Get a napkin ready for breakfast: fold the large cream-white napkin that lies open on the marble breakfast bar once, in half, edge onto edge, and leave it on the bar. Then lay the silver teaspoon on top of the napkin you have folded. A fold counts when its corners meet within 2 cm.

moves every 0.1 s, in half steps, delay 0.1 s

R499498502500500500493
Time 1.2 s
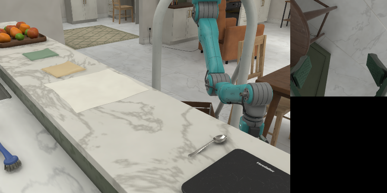C526 R594654451500600500599500489096

R496492505496494502500
R491482508492486504477
R484470510487472507500
R476460514482458514460
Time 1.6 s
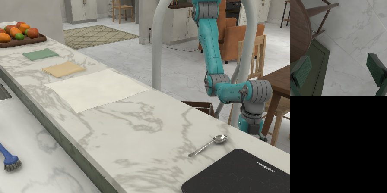C526 R593651452498600496600502498095

R468446521477446523460
R458432528474436530460
R449418536477430538478
R441410545480428548488
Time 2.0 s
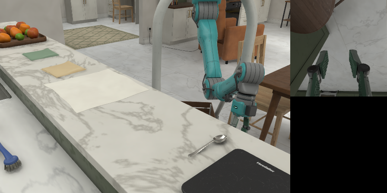C526 R584638457486596474589523539037

R436404552485430554500
R431398552491434559500
R425394553499440566500
R421392552505444571500
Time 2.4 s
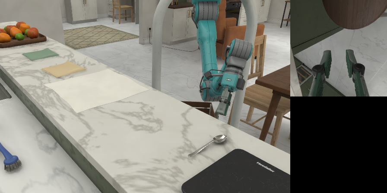C526 R568614469465580451534559573027

R419390551514448572500
R421390552520452575500
R427392554526456574500
R429394554531460573500
